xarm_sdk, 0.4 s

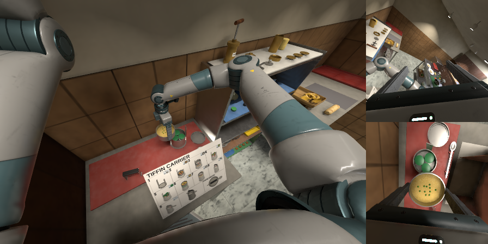R 596 -37 227, 0 0 -100, -97 -22 0, 114. L 342 -86 990, -23 -94 -24, -63 -5 77, 128. Head -15 48. Camera 134 -20 807, 64 -17 -75, -26 -97 0
right.set_servo_cartesian([596.4, -37.2, 227.0, -179.9, -0.1, -77.0])
right.set_gripper_position(754)
left.set_servo_cartesian([341.9, -86.3, 990.4, 107.5, -35.7, -24.3])
left.set_gripper_position(850)
head.move(-15.0, 47.9)

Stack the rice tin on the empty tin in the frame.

right.set_servo_cartesian([627.2, -99.2, 224.8, -180.1, 0.0, -95.8])
right.set_gripper_position(691)
left.set_servo_cartesian([342.0, -87.4, 990.3, 107.6, -35.7, -24.4])
